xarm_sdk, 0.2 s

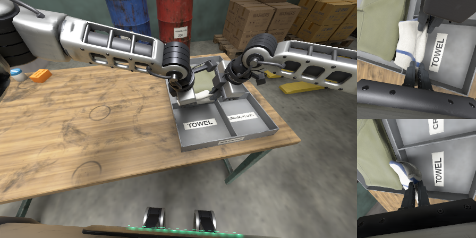R 498 -104 129, 31 28 -91, -90 -22 -38, 8. L 476 -17 130, 42 -20 -89, -90 -22 -37, 8. Base. Head 3 52. Camera 116 4 463, 62 3 -78, 5 -100 0
right.set_servo_cartesian([498.1, -104.1, 129.0, -157.5, 10.8, -71.7])
right.set_gripper_position(60)
left.set_servo_cartesian([476.4, -17.4, 129.5, -157.2, -16.0, -82.6])
left.set_gripper_position(62)
base.move(0.0, 0.0, 0.0)
head.move(2.9, 51.5)

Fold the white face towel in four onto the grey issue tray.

right.set_servo_cartesian([492.7, -107.4, 122.1, -157.1, 10.6, -71.6])
right.set_gripper_position(42)
left.set_servo_cartesian([469.6, -19.3, 122.6, -156.3, -15.7, -82.9])
left.set_gripper_position(31)
head.move(2.7, 51.5)
